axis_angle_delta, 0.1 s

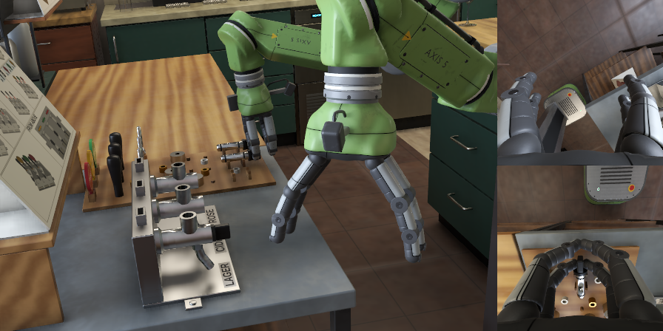R 399 -272 35, -10 0 -99, 0 100 0, 0, tips 18 -3 145, 18 7 145, -18 10 146, -18 -10 146. L 422 360 169, 11 16 -98, 84 -54 0, 126, tips 18 74 147, 18 -74 147, -18 -74 147, -18 74 147. Base. Camera 607 924 501, -13 -92 -38, -98 17 -7

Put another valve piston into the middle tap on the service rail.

right position: 0.0 0.0 0.1; thumb: 0.0 2.8 -1.9; index: 0.0 -3.8 -2.9; middle: 0.0 -4.1 -2.9; ring: 0.0 4.2 -3.0
left position: 0.0 0.0 0.0
base: 0.0 0.0 0.0
